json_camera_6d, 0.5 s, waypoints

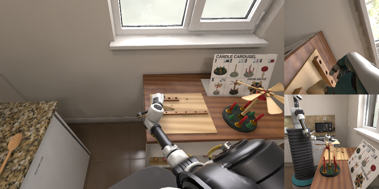R 115 55 905, 41 27 87, -19 -91 38, 14, tips 15 26 124, 15 66 125, 6 44 74, -10 40 66, -22 39 60. Base. Head -28 49. Camera 1560, 0 -66 -75
{"arm": {"position": [0.115, 0.055, 0.905], "rotation": [-0.891, 0.316, 0.325, -0.185, -0.908, 0.375], "gripper": 0.014, "thumb": [0.015, 0.026, 0.124], "index": [0.015, 0.066, 0.125], "middle": [0.006, 0.044, 0.074], "ring": [-0.010, 0.040, 0.066], "little": [-0.022, 0.039, 0.060]}, "base": [0.000, 0.000, 0.000], "head": [-0.487, 0.850]}

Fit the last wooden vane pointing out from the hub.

{"arm": {"position": [0.106, 0.053, 0.936], "rotation": [-0.892, 0.314, 0.326, -0.182, -0.909, 0.376], "gripper": 0.014, "thumb": [0.015, 0.026, 0.124], "index": [0.015, 0.067, 0.125], "middle": [0.006, 0.044, 0.074], "ring": [-0.010, 0.040, 0.065], "little": [-0.021, 0.039, 0.059]}, "base": [0.000, 0.000, 0.000], "head": [-0.486, 0.850]}
